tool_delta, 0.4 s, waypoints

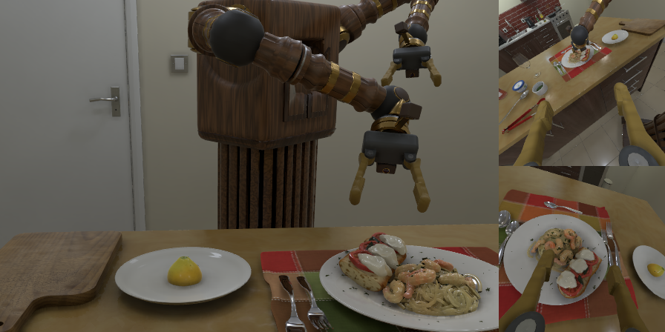R 217 219 783, -17 60 -78, -98 -6 17, 86. L 374 64 1231, -24 49 -84, -94 9 33, 100. Camera 339, 0 21 98, 100 0 0

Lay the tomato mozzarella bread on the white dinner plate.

R507491480528505488504 L500500500500500500500
